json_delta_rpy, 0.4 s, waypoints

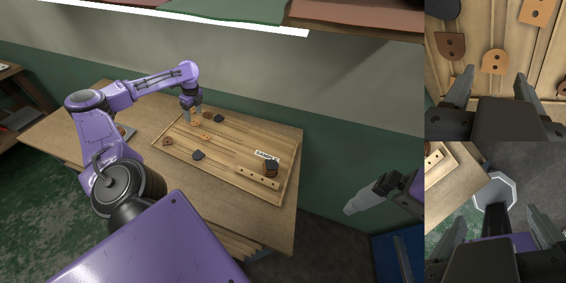R 326 -66 328, 0 0 -100, 0 -100 0, 94. L 413 568 64, 0 0 -100, -97 -24 0, 63. Base. Head 50 51. Camera 99 58 597, 41 48 -78, 77 -64 0

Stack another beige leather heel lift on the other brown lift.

{"right": {"position": {"x": 1.0, "y": -0.7, "z": 0.2}}, "left": {"position": {"x": 0.0, "y": 0.0, "z": -36.0}, "rotation": {"roll": -0.1, "pitch": -0.1, "yaw": 0.6}}, "base": {"forward": 0.0, "left": 0.0, "turn_left": -0.1}, "head": {"pan": -0.8, "tilt": -0.6}}
